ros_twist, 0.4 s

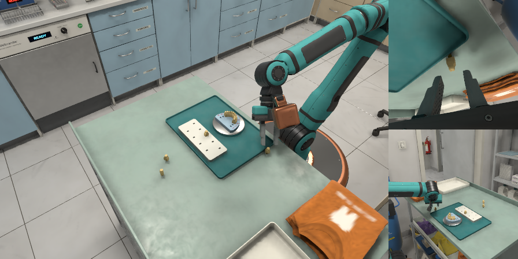R 421 35 57, 41 45 -79, -75 66 -1, 33. Camera 1004 286 732, -47 -50 -72, -72 69 -1

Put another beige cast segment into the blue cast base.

twist: {linear: {x: 0.004, y: 0.005, z: -0.016}, angular: {x: 0.01, y: -0.01, z: 0.00}}
gripper: {position: 0.032}
